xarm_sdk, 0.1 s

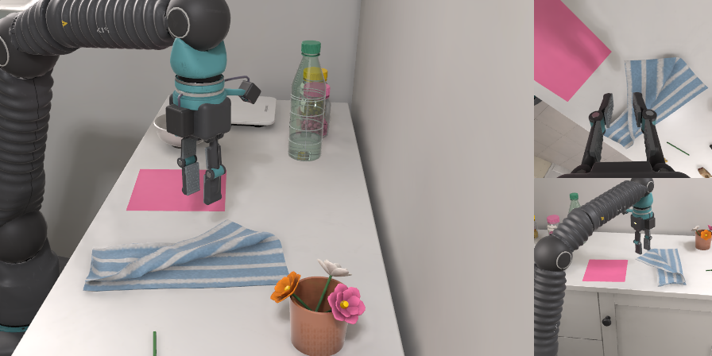R 480 -279 71, 0 0 -100, 79 -62 0, 30. Camera 595 -1049 460, -3 90 -43, 100 5 3
arm.set_servo_cartesian([479.8, -278.9, 70.6, 179.7, 0.0, 52.0])
arm.set_gripper_position(266)

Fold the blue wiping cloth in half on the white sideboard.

arm.set_servo_cartesian([483.0, -279.7, 64.4, 179.7, -0.1, 52.4])
